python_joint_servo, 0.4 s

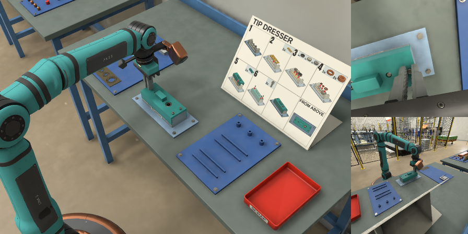R joints 4 0 104 0 77 20, 650 -37 75, 0 0 -100, 40 92 0, 9. Camera -177 -740 1018, 56 40 -72, 52 -85 -7
arm.servo_j([0.063, -0.002, 1.808, 0.002, 1.335, 0.344])
arm.gripper.move(0.009)

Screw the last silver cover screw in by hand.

arm.servo_j([0.062, -0.003, 1.808, 0.004, 1.334, 1.208])
arm.gripper.move(0.000)
